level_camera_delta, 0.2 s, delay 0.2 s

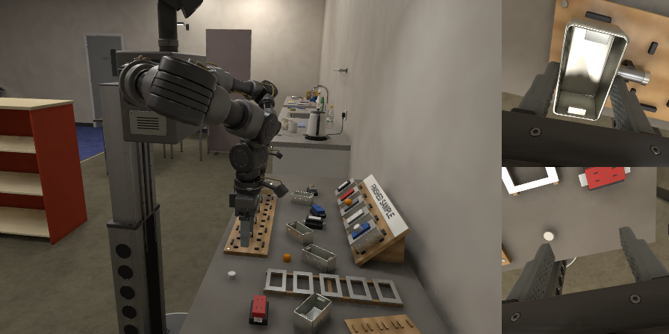R 1 414 774, 0 100 0, -14 0 -99, 70. L 64 527 1492, 6 100 8, -14 9 -99, 53. Base. Camera 619, 1 29 96, 100 -2 0

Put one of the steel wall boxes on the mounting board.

R500500500 L498506495497500499489 B500500500
